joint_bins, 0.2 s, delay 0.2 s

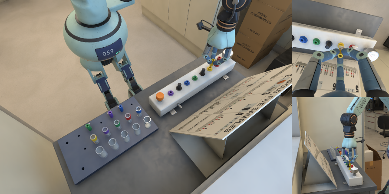R joints -30 37 90 -6 47 -38, 468 272 93, 0 0 -100, 33 95 0, 7, tips 0 -11 146, 10 6 145, -11 6 146. Torso joints 280. Base. Camera 746 -203 592, -48 27 -83, 56 83 -5

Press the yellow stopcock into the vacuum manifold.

128 130 128 128 126 127 0 128 128 128 128 128 128 128 128 128 128 128 128 128
